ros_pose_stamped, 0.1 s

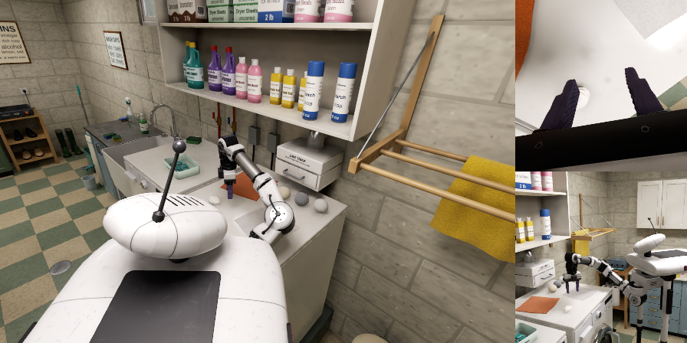R 701 -55 97, 1 1 -100, -99 -16 -1, 56. Camera -225 -146 702, 88 -3 -48, -1 -100 3
pose: {position: {x: 0.7013, y: -0.0552, z: 0.0973}, orientation: {x: -0.760, y: 0.650, z: -0.001, w: 0.004}}
gripper: {position: 0.0558}

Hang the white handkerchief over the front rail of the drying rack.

pose: {position: {x: 0.6948, y: -0.0836, z: 0.0883}, orientation: {x: -0.669, y: 0.743, z: 0.002, w: 0.001}}
